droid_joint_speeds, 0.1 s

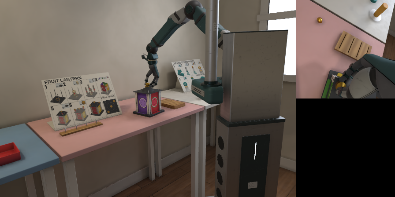R joints -42 36 93 50 116, 463 389 176, -16 58 -80, 21 -77 -60, 14, tips 15 34 124, 21 61 125, 4 64 125. Torso joints 691. Base. Camera -990 573 437, 96 -12 -24, -13 -99 -4

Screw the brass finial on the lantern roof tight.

[-0.13, -0.06, 0.10, 0.02, 1.88, 1.00, 0.000, 0.000, 0.000, 0.000, 0.000, 0.000, 0.000, 0.000, 0.000, 0.000, 0.000, 0.000, 0.00]
